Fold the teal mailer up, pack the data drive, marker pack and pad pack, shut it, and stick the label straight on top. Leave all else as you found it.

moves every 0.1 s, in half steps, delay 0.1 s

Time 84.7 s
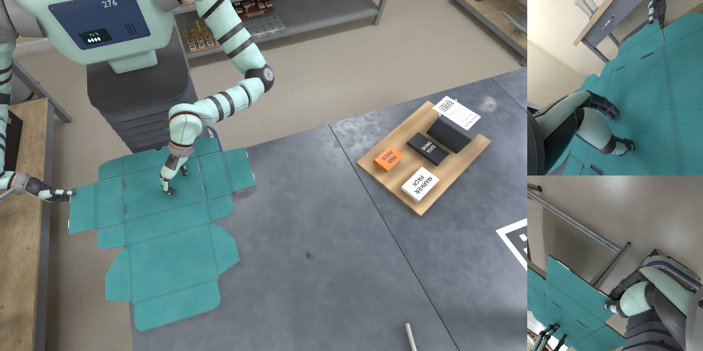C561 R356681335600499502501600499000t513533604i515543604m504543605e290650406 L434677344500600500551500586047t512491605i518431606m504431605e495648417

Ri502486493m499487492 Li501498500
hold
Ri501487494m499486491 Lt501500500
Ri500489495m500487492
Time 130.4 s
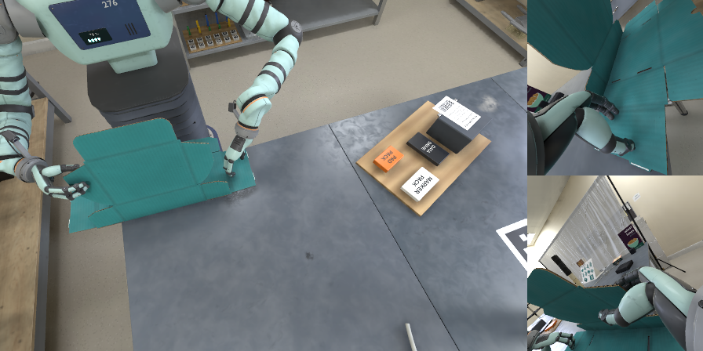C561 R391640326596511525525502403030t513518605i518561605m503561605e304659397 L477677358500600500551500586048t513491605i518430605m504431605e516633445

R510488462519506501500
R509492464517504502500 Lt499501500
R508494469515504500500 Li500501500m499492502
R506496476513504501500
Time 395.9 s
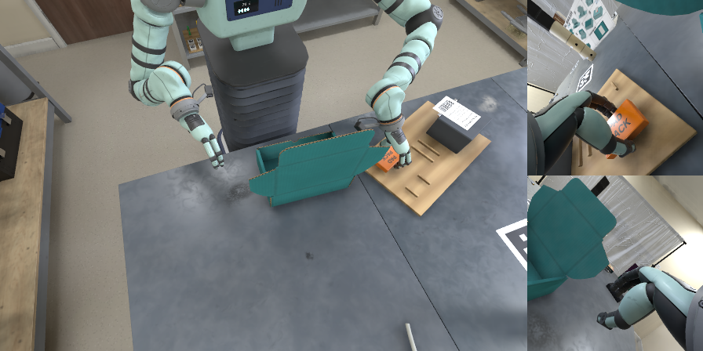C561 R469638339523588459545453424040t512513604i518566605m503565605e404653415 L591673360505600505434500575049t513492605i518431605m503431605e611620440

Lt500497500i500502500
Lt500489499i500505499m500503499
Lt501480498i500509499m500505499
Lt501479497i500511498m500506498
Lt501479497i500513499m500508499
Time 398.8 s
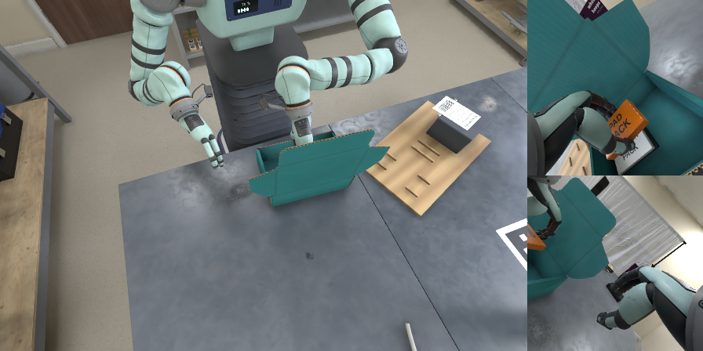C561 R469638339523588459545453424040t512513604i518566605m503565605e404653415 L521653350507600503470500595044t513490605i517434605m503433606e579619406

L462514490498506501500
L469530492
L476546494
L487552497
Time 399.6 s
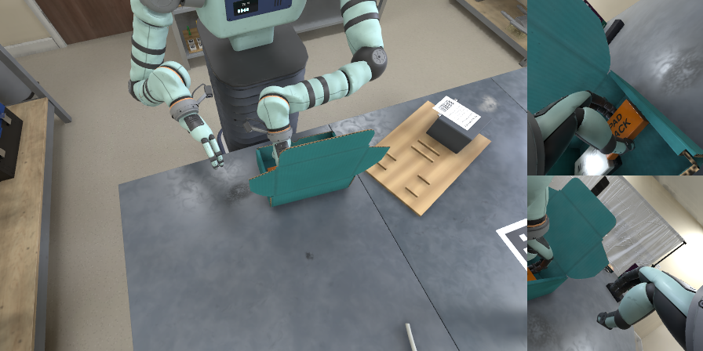C561 R469638339523588459545453424040t512513604i518566605m503565605e404653415 L511672347507600502473500596044t513490605i517434605m503433606e568624404

hold
hold
hold
L501498504
L503504503
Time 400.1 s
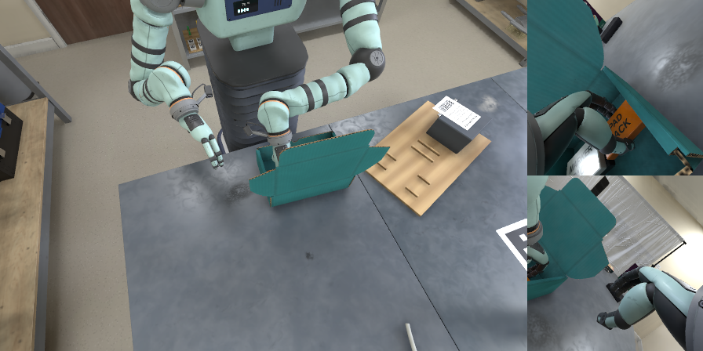C561 R469638339523588459545453424040t512513604i518566605m503565605e404653415 L511675347507600502473500596044t513490605i517434605m503433606e567626405

L503506503t500480496i500513498
L503506503
L502506501502502499500
L502502501
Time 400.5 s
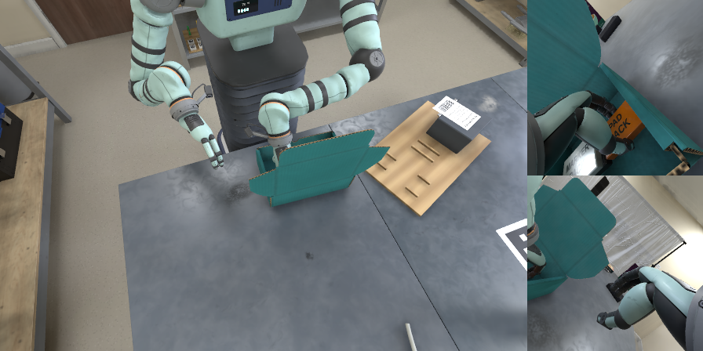C561 R469638339523588459545453424040t512513604i518566605m503565605e404653415 L511677347507600502473500596044t513490604i517434605m503433606e567627406

L501496502500500500500
hold
hold
hold
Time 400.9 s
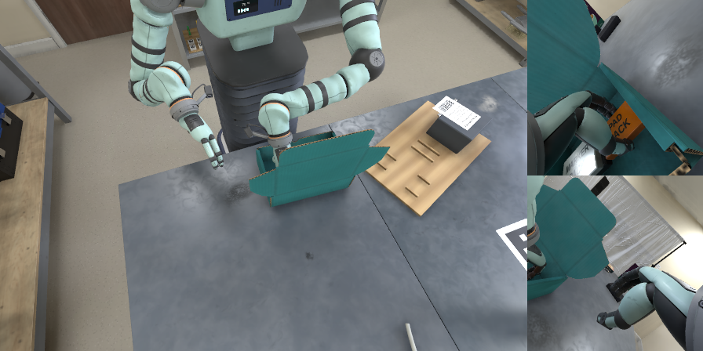C561 R469638339523588459545453424040t512513604i518566605m503565605e404653415 L511677347507600502474500596044t512490604i517434605m503433606e567626406

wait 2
L501494502t501486499i500509499m501505499
L501488502t500496500i500503500m500502500
L501466504t500501500i500499500m500499500
L503444503t500501500i500498500m500498500
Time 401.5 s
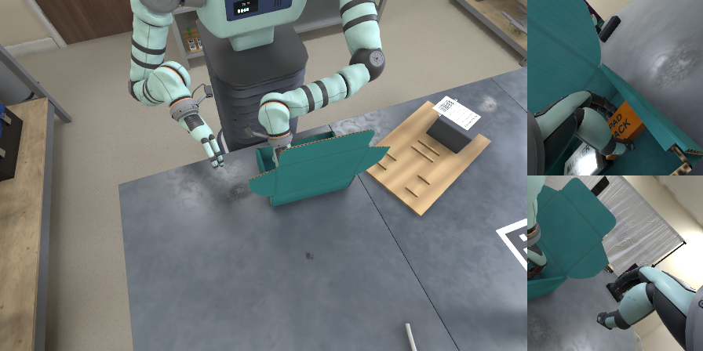C561 R469638339523588459545453424040t512513604i518566605m503565605e404653415 L511676347507600502474499597045t512491604i517434605m503433606e567626405

L503438503t500501500i500498500m500498500
L503438503t500502500i500498500m500497500
L503434503t500505500i500494500m500494500e507476486
L505430505t500506500i500492500m500492500
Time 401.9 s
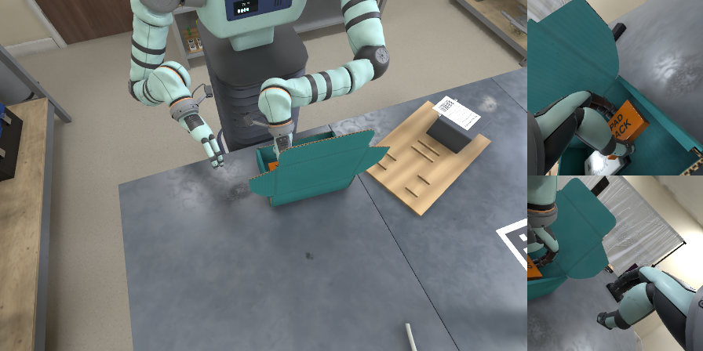C561 R469638339523588459545453424040t512513604i518566605m503565605e404653415 L512663347507600502474500597050t512493604i517431605m503431606e569623404

L508430508494502500500t500504500m500494500
L513428509486504502500
L520426513484504500500
L527424516482504501500
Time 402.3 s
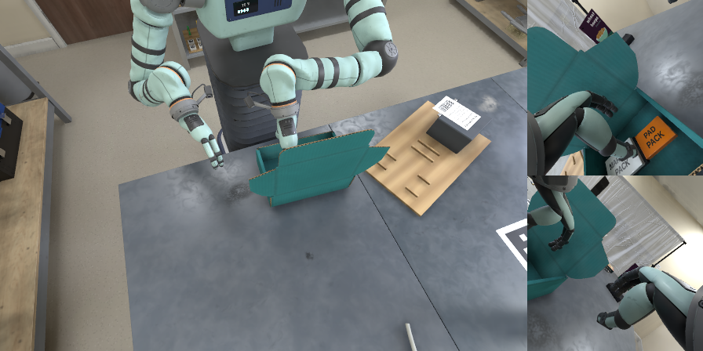C561 R469638339523588459545453424040t512513604i518566605m503565605e404653414 L513648348506600497475505597062t512498604i518424605m503423606e573618402

L533424514482506501500
L535424513482506501500e543470507
L534424510482506501500
L530422504481506499500
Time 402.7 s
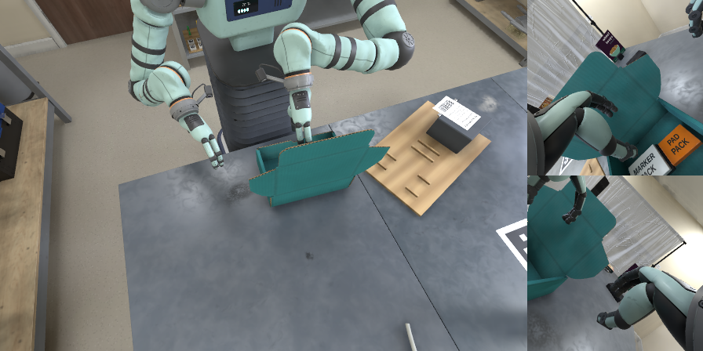C561 R469638339523588459545453424040t512513604i518566605m503565605e404653415 L520631350505598482479519596063t512498604i518423605m503423606e581613404

L530418496483506498500
L530416490485506498500
L531424485484506496500
L532436481485504498500
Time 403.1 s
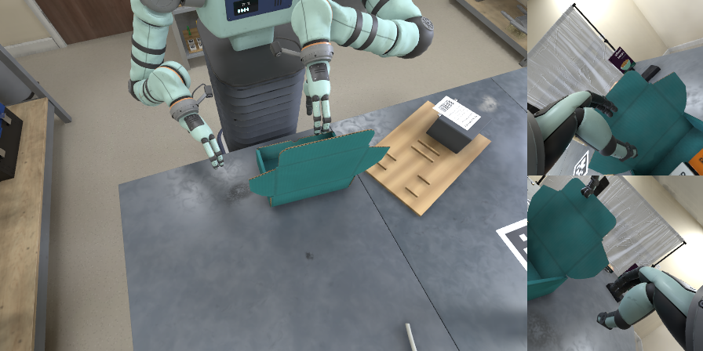C561 R469638339523588459545453424040t512513604i518566605m503565605e404653415 L527614349504595469484531594063t512498604i518423605m503423606e589606404

L534456472487504499500
L534474464489504499500
L533490460
L527502462496500499500
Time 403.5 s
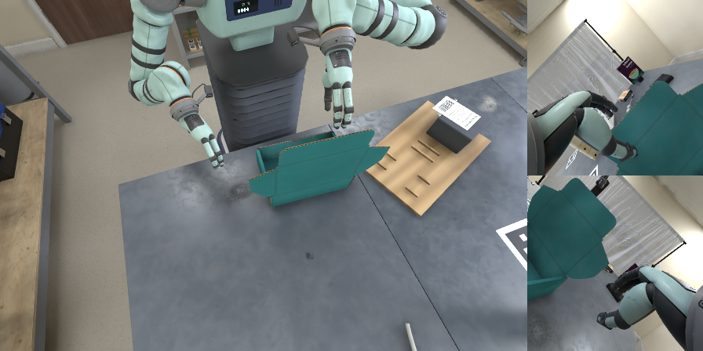C561 R469638339523588459545453424040t512513604i518566605m503565605e404653415 L534604342504591460488540591063t512498604i518423605m503423606e594601407

L514526469
L504546478
L501534489
L500510500
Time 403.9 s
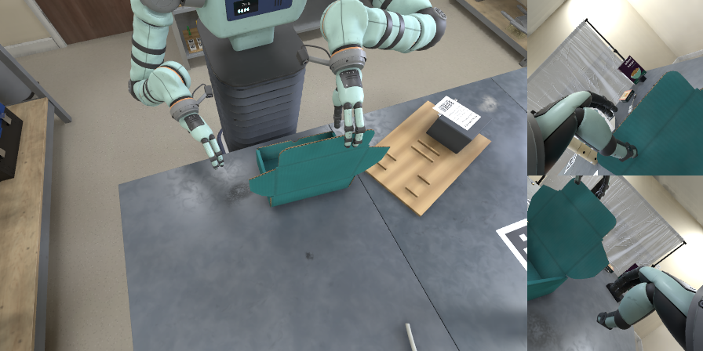C561 R469638339523588459545453424040t512513604i518566605m503565605e404653415 L538609334505591458488542590063t512498604i518423605m503423606e594605408

hold
hold
L499496502500492500500t501497500i500502500m500502500
L497494503500484500500t501494500i500504500m500505500e482498486
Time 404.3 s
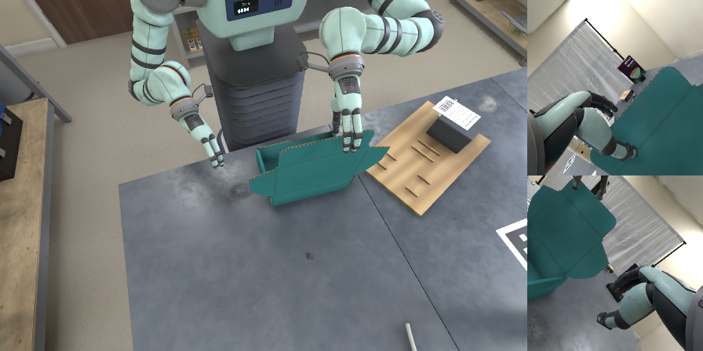C561 R469638339523588459545453424040t512513604i518566605m503565605e404653415 L538611334505591458488542590063t512498604i518423605m503423606e594606409

L497494505499482498500i500504500
L495496505499482498500t500495500i500505500m500505499
Lt500495500i500505500m500505499
L499496502498496501500t500495500i500505500m500505500
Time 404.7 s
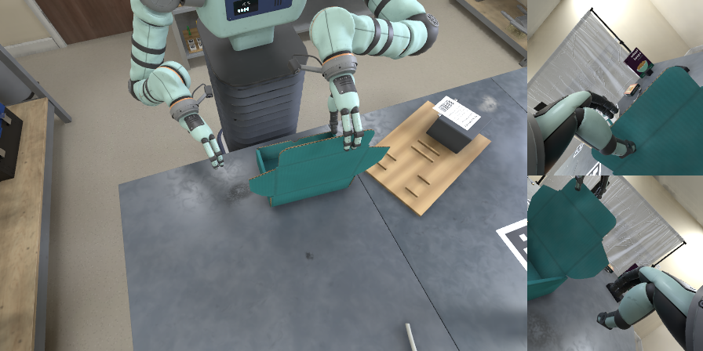C561 R469638339523588459545453424040t512513604i518566605m503565605e404653415 L537611334511591459477542588052t513493604i517428605m503428606e590606406

Lt500495500i500505500m500505500
L501496504500500500500t500496500i500505500m500505500
Lt500496500i500505500m500505500
Lt500496500i500505500m500505500
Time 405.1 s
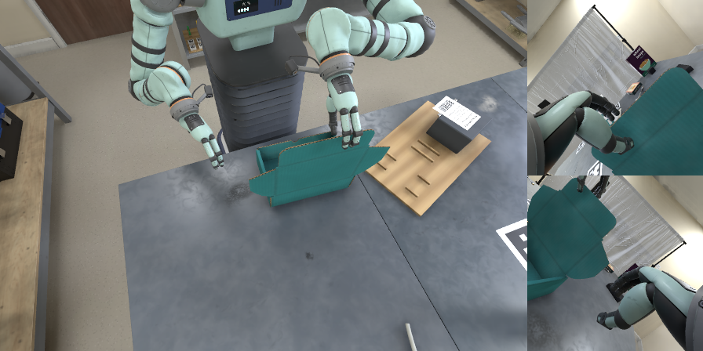C561 R469638339523588459545453424040t512513604i518566605m503565605e404653415 L537611335511590459476543587041t513487604i517434605m503434605e589606405

Lt500496500i500505500m500505500
Lt500496500i500505500m500505500
Lt500496500i500505500m500505500
Lt499496500i500505500m500505500
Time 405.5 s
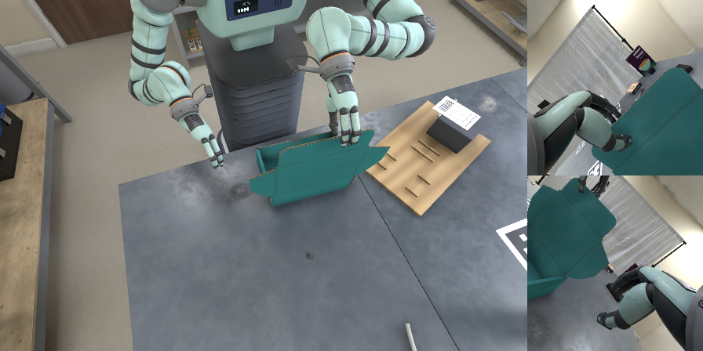C561 R469638339523588459545453424040t512513604i518566605m503565605e404653415 L537610335511590459476543587031t513483604i517440605m503440605e589606405

Lt499496500i500506500m500505500
Lt500496500i500506500m500505500
Lt500496500i500506500m500505500
Lt500495500i500506500m500505500
